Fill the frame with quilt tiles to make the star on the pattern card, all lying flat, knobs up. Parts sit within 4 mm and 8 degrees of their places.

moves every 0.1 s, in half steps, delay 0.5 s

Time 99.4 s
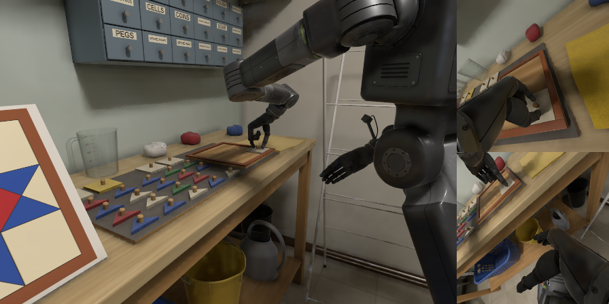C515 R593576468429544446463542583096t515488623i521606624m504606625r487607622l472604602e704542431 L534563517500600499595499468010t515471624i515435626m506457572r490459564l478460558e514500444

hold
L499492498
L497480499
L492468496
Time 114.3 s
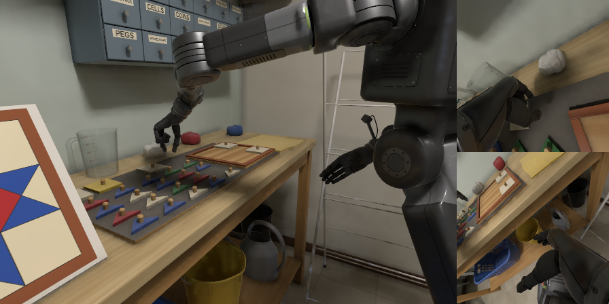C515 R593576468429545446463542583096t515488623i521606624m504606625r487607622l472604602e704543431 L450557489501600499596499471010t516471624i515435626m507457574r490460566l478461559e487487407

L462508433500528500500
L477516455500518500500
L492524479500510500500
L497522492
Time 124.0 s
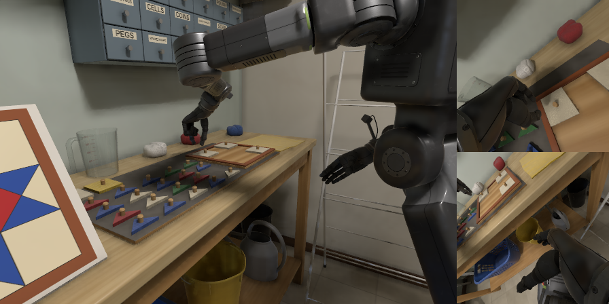C515 R593576468429544446463542583096t515488623i521606624m504606625r487607622l472604602e704542431 L471554493500600499587500450010t515471624i516436625m506457574r490460566l479461560e486487404

L412500400500492500500
L410500399500492500500
L411500396500492500500
L413500398501492502500
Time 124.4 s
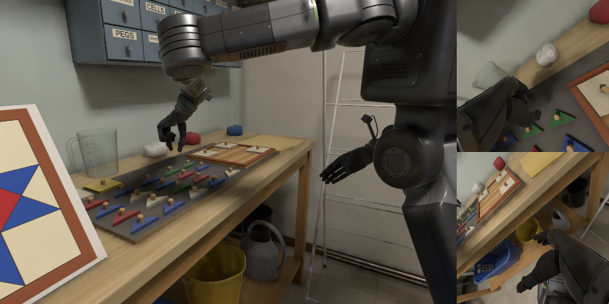C515 R593576467429545446463542583096t515488623i521606624m504606625r487607622l472604602e704543431 L454554472501600499589499455010t515471624i516436625m506457574r490460566l479461560e484482385

L413500398499490503500
L415498401500490500500
L415498401500492500500
L415498401500492500500
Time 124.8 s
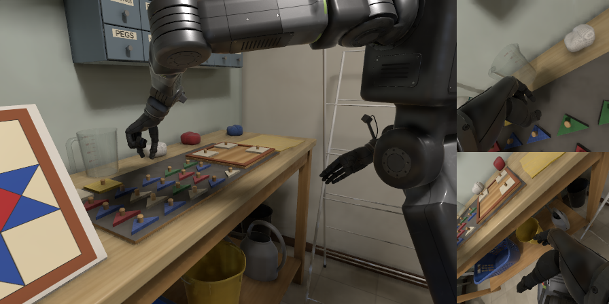C515 R593576467429545446463542583096t515488623i521606624m504606625r487607622l472604602e704543431 L436554451501600500592499460010t515471624i516436625m506457574r490460566l479461560e485478372

L424500411498492501500
L434502424
L455514448501496502500
L478524474
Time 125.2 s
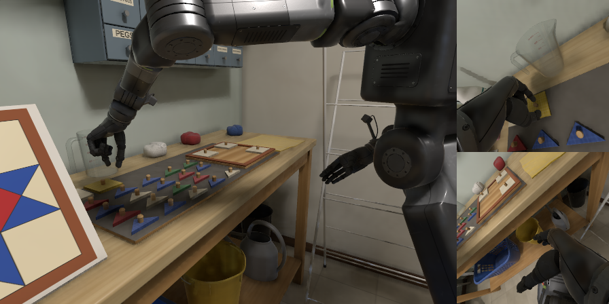C515 R593576467429545446463542583096t515488623i521606624m504606625r487607622l472604602e704543431 L418554430501600500594499466010t515471624i516436625m506457574r490460566l479461560e486475365

L493526492
L499520498498500501500
hold
L503504501
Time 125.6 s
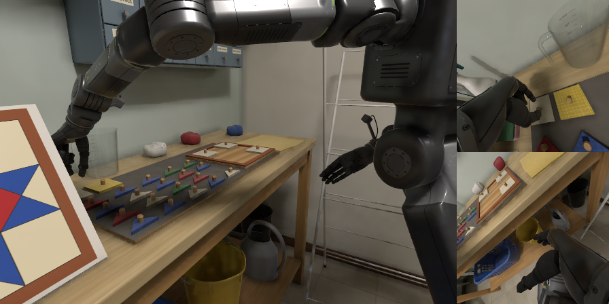C515 R593576467429545446463542583096t515488623i521606624m504606625r487607622l472604602e704543431 L404555414501600500595499470010t515471624i516436625m506457574r490460566l479461560e486476365

hold
hold
L501510502
L501522504e497504514
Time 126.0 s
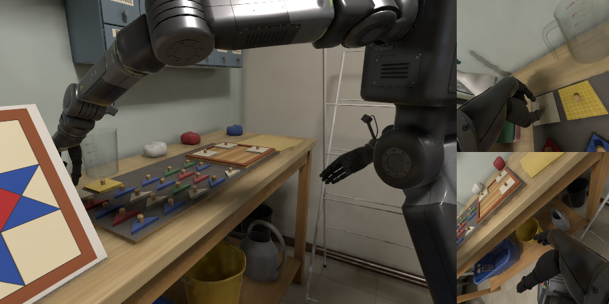C515 R593576467429545446463542583096t515488623i521606624m504606625r487607622l472604602e704543431 L403559412500600499596499471010t515471624i516436625m506457574r490460566l479461560e486478367

L501528504
L499522503
L502518499
L500512500
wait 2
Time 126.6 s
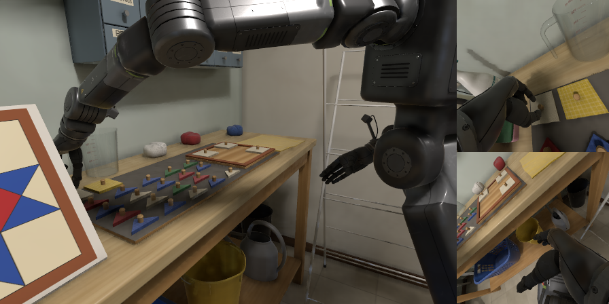C515 R593576467429545446463542583096t515488623i521606624m504606625r487607622l472604602e704543431 L403562413500600499596499470010t515471624i516436625m506457574r490460566l479461560e485479369

hold
Lt500495500i500503500
L503500501
Lt500495500i500503500
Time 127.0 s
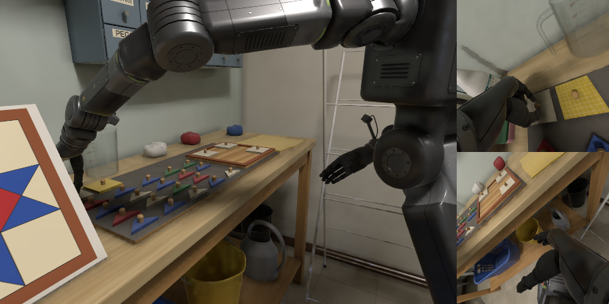C515 R593576467429545446463542583096t515488623i521606624m504606625r487607622l472604602e704543431 L403565412500600499596500471010t515471624i516436625m506457574r490460566l479461560e485480370

Lt500496500i500504500
Lt500496500
Lt500495500i500504500
Lt500497499i500503499m500500499l500500499
Lt500496498m500500497r500500498l500500498
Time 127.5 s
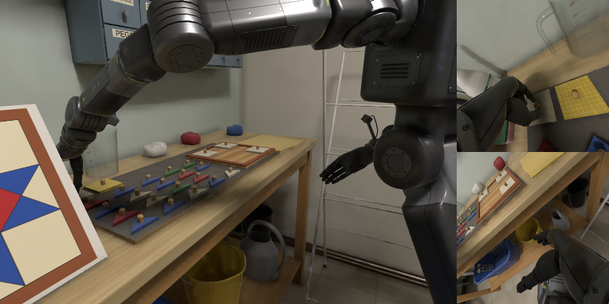C515 R593576467429545446463542583096t515488623i521606624m504606625r487607622l472604602e704543431 L403565412500600499596500471005t515467624i516438625m506457574r490460566l479461560e485480370

Lr500500497l500500497
Lt500494499i501505499m500500497
Lm500500497r500500498l500499498
L501498502
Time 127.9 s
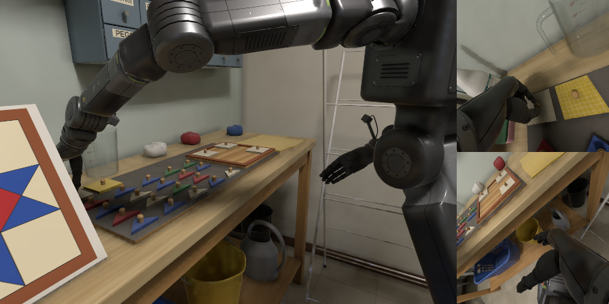C515 R593576467429545446463542583096t515488623i521606624m504606625r487607622l472604602e704543431 L403565412500600499596500471001t515465625i516440626m506457574r490460566l479461559e485480370

L503486501r499499498
L503470503
L507446506
L517436513i500502499m500500499l500500499
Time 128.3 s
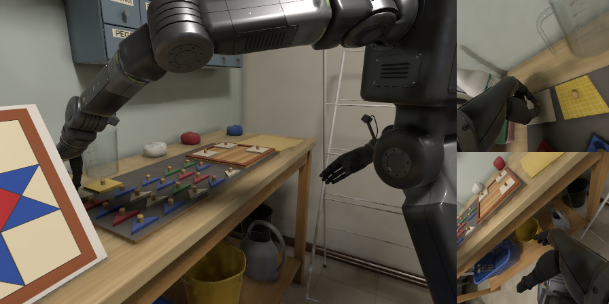C515 R593576467429545446463542583096t515488623i521606624m504606625r487607622l472604602e704543431 L403565412500600499596500471001t515464625i516440626m507457570r491460563l479461556e485480370

L543452529i500501500
L497516499t500498501i500501501m500500506r500501505l501501504
hold
L480522486i500502501
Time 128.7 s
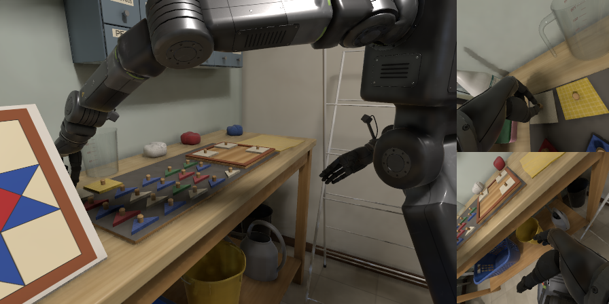C515 R593576467429545446463542583096t515488623i521606624m504606625r487607622l472604602e704543431 L403559413500600499596500471000t515460624i517445624m507457569r490459561l478460556e486477367

Lt500498500i500504500l500500501
Lt500495498i500504498m500500499
L500500500i501504498m500500498r500499499l500500499
L498498501t500500499i500499499m500500499
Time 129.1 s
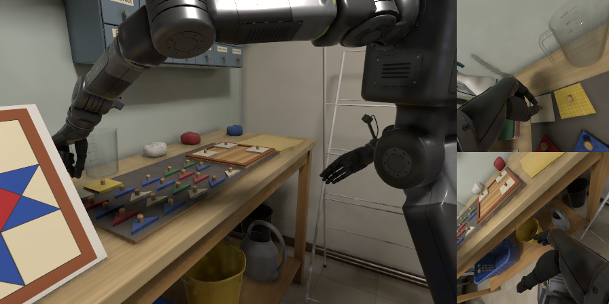C515 R593576467429545446463542583096t515488623i521606624m504606625r487607622l472604602e704543431 L404557413500600499596499471000t515459625i516445625m507457573r490460565l479461558e486477366

L499494503500502500500t500509500i499493500r501500500l501500500
L498488501500506500500t500513500i499490500m500500501r500500501l500500501
L497490499500508500500i499491500l500500501
L499506498
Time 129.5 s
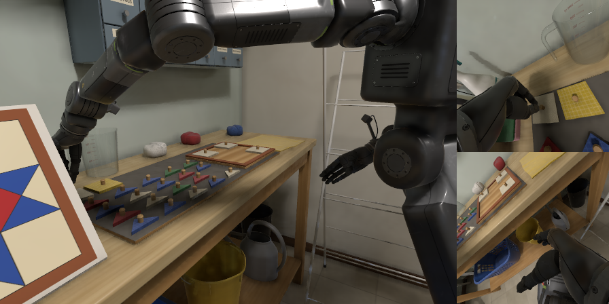C515 R593576467429545446463542583096t515488623i521606624m504606625r487607622l472604602e704543431 L404557413500600499596500471000t515458624i516446625m507457573r490460566l479461559e486477366

L500520500t500503500
L503522501500502500500
L503516501
hold
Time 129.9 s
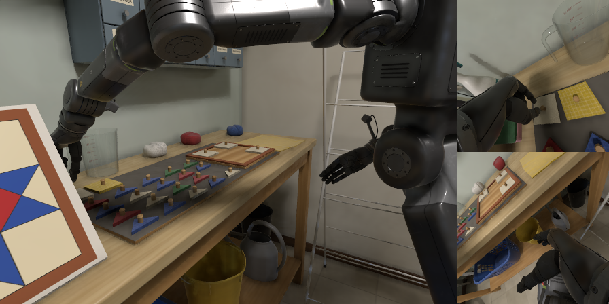C515 R593576467429545446463542583096t515488623i521606624m504606625r487607622l472604602e704543431 L403556413500600499595499467007t515469624i515437625m507457574r490460566l479461559e486476366

hold
L501500502
hold
hold
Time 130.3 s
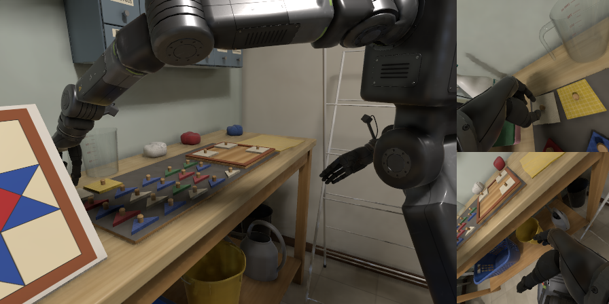C515 R593576467429545446463542583096t515488623i521606624m504606625r487607622l472604602e704543431 L403559413500600499594499466010t515471624i515436625m507457574r490460566l478461560e486478367

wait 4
L503510503
L504520505
L504526505
L501524504
L501520502
L501512502
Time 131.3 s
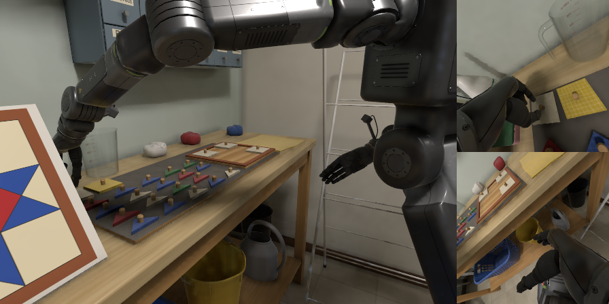C515 R593576467429545446463542583096t515488623i521606624m504606625r487607622l472604602e704543431 L403560413500600500594500466010t515471624i515436625m507457574r490460566l478461560e486478368

hold
hold
Lt500497500i500501500
Lt500495500i500504500
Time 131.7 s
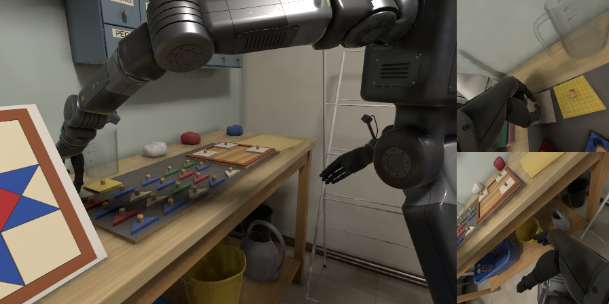C515 R593576467429545446463542583096t515488623i521606624m504606625r487607622l472604602e704543431 L403565413501600500594499466010t515471624i515436625m507457574r490460566l478461560e485480370

Lt500495500
Lt500496500i500504500
Lt500496500i500504500
Lt500496500i500504500
Lt500499499i500502499
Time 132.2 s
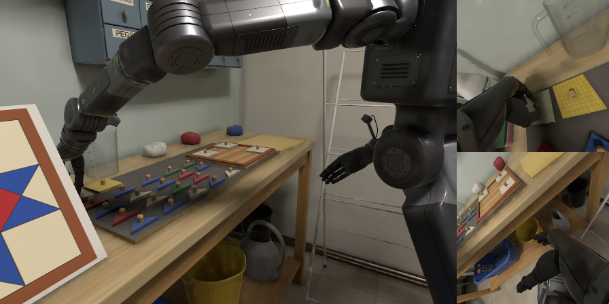C515 R593576467429545446463542583096t515488623i521606624m504606625r487607622l472604602e704543431 L403565413500600499594499466007t515469624i515437625m507457574r490460566l478461560e485481370

Lt501496498i501504498m500500498r500500498l501500498
Lm500500497r500500497
Lt501494499i501504499m500500497r500500497l500500497
Lt500495499m500500497r500500497
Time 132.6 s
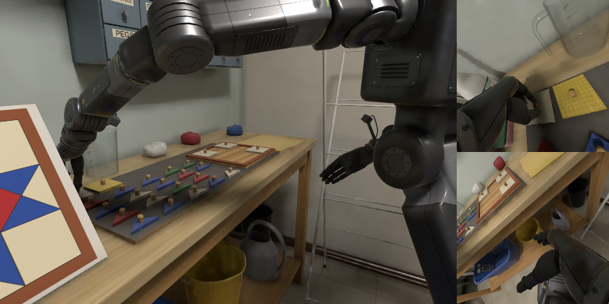C515 R593576467429545446463542583096t515488623i521606624m504606625r487607622l472604602e704543431 L403565413500600499594499466002t515466625i516440626m507457574r490460566l478461560e485481370

Lm500500497l500499498
L503494501
L503480501
L504460505
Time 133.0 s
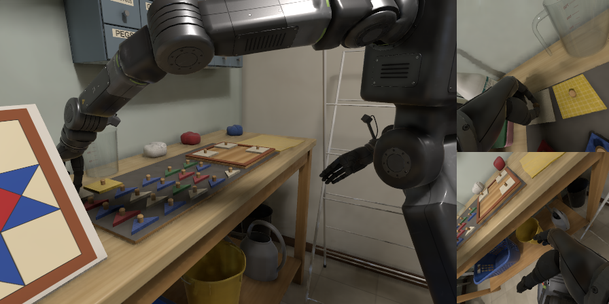C515 R593576467429545446463542583096t515488623i521606624m504606625r487607622l472604602e704543431 L403565413500600499594499466001t515465624i516441625m507456571r490460563l479461557e485481370

L510440509
L529442521
L556462537500498500500
L588486559
L611498576500498500500
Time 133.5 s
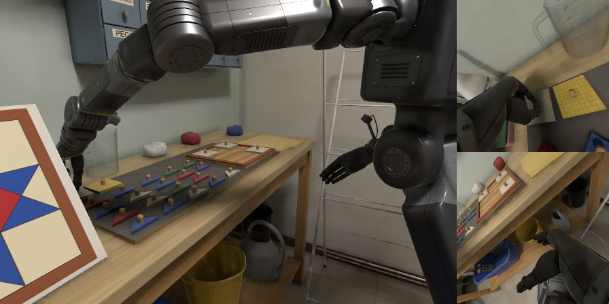C515 R593576467429545446463542583096t515488623i521606624m504606625r487607622l472604602e704543431 L403563413500600499594499466001t515465624i516441625m507456569r490460562l479460555e486479368

L622502583500498500500
L625502584
L626502582499498498500
L628500581499496498500
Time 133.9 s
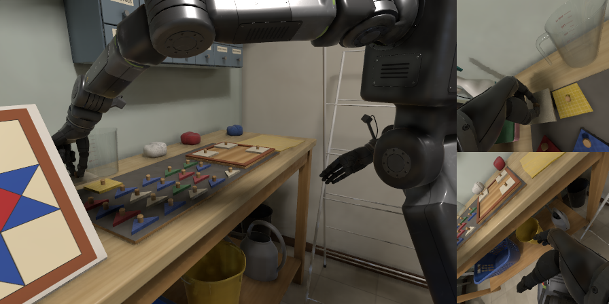C515 R593576467429545446463542583096t515488623i521606624m504606625r487607622l472604602e704543431 L411553419500600499594500467001t515465624i516441625m507456569r490460561l479460555e487473361

L628500581
L627502583500498500500e487522556
L625504584499498498500
L623502585499498498500
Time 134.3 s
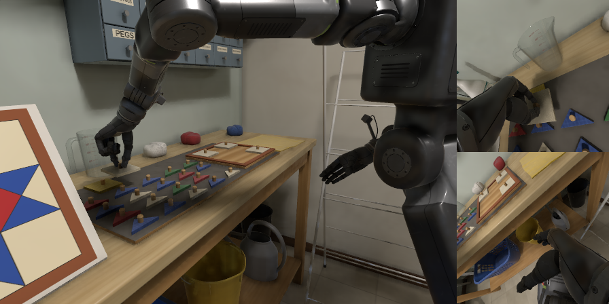C515 R593576467429545446463542583096t515488623i521606624m504606625r487607622l472604602e704543431 L435553435500600499595500468001t515465624i516441625m507456569r490460561l479460555e487473361

L623504580499498498500
L626502582500498500500e501538606
L626502582500498500500
L628500583500498500500
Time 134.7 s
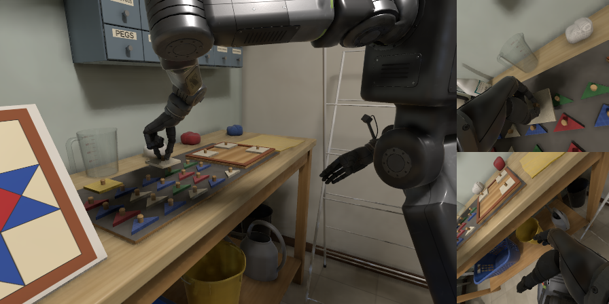C515 R593576467429545446463542583096t515488623i521606624m504606625r487607622l472604602e704542431 L461553452500600500595500470001t515465624i516441625m507456569r490460561l479460555e485478372

L620500577
L603500566499498498500e532528605
L576510549499498498500
L545526530
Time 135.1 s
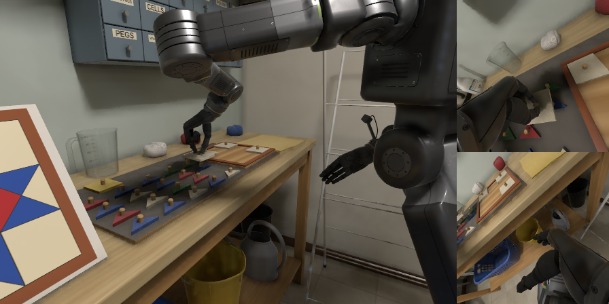C515 R593576467429545446463542583096t515488623i521606624m504606625r487607622l472604602e704543431 L486553468500600500596500472001t515465624i516441625m507456569r490460561l479460555e484486392

L522536513
L508530504500500500500
L502520499t501496499i500505499r500499499
hold
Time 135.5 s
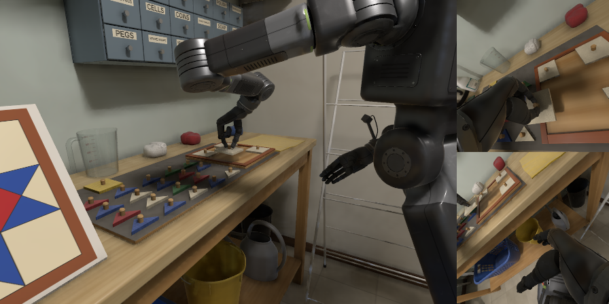C515 R593576468429545446463542583096t515488623i521606624m504606625r487607622l472604602e704543431 L509553484500600500596499473001t515465624i516441625m507456569r490460561l479460555e490493413

hold
hold
hold
hold
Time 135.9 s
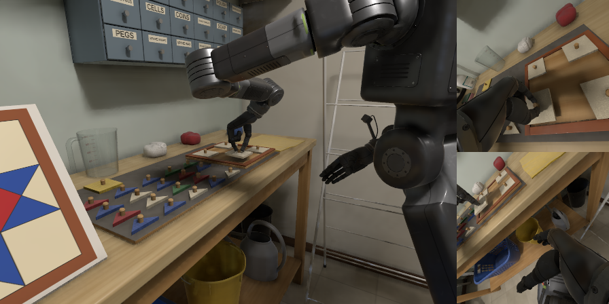C515 R593576468429545446463542583096t515488623i521606624m504606625r487607622l472604602e704543431 L514559486500600499596499473001t515465624i516441625m507456569r490460561l479460555e493496416

L500502500
hold
L497502499
hold
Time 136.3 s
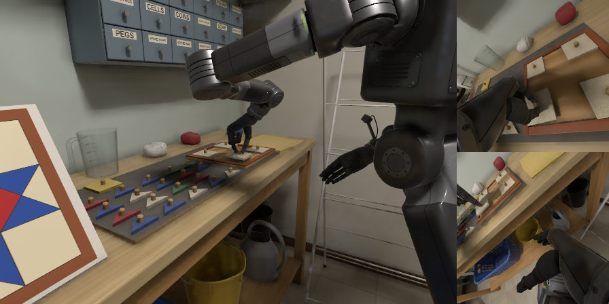C515 R593576468429545446463542583096t515488623i521606624m504606625r487607622l472604602e704543431 L514559486500600499596499473001t516465624i516441625m507456568r490459561l479460555e493496416

L500502500
hold
L502502499500504500500
L501502497500512500500
L501502497500514500500
L500504500
L500508500
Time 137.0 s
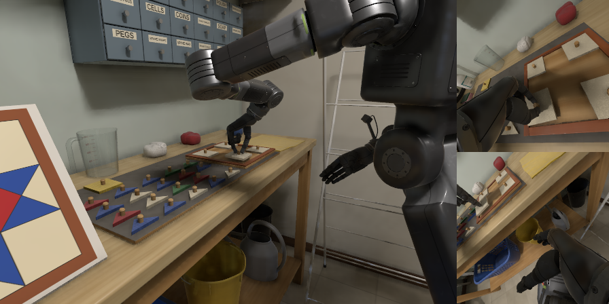C515 R593576468429545446463542583096t515488623i521606624m504606625r487607622l472604602e704543431 L513560486501600499596499473001t516465624i516441625m507456568r490459561l479460555e492496416

L500512500
L502514499
L502512499
L501508497
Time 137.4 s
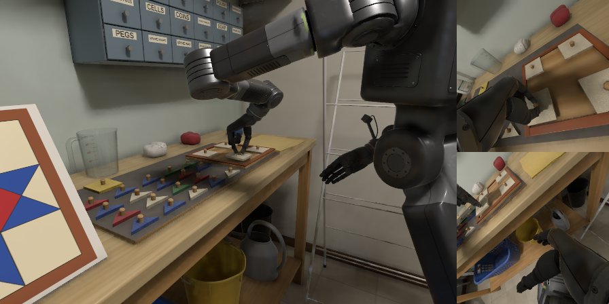C515 R593576468429545446463542583096t515488623i521606624m504606625r487607622l472604602e704543431 L513560486501600499594499466001t516465624i516441625m507456568r490459561l479460555e492496414

L502504493
L502504493
L502504495
L501504497t500498499i501503499
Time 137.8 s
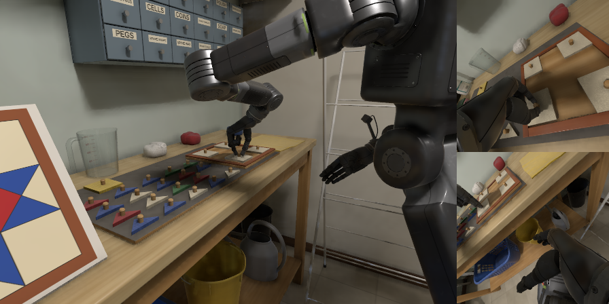C515 R593576468429545446463542583096t515488623i521606624m504606625r487607622l472604602e704543431 L514562486501600499594499467001t516465624i516441625m507456568r490459561l479460555e492497414

L499504498t500501500i500501500
Li500499500
Lt500502500i500498500
Lt500503500i500498500
